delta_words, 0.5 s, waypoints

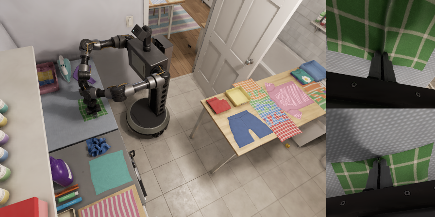R -543 1384 1015, 0 100 -1, 89 0 46, 2. L -446 1384 827, 0 100 0, 89 0 46, 2. Base. Camera 2238, 8 83 56, 100 -9 0

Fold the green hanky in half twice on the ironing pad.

R up 28 tipaway 0 open 1 L left 1 up 28 near 1 open 1 B500500500
